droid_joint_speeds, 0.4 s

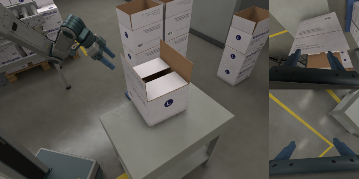R joints 48 0 68 0 -115 0, 724 -240 356, 0 0 -100, 0 100 0, 110. L joints 4 32 132 19 -103 36, 492 377 383, 52 18 -83, -33 94 0, 76. Torso joints 870. Camera 797 -204 821, -25 67 -70, 96 25 -11

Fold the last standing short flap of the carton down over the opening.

[0.00, 0.00, 0.00, 0.00, 0.00, 0.00, 0.00, -0.01, 0.06, 0.09, 0.06, -0.06, 0.08, 0.31, 0.000]
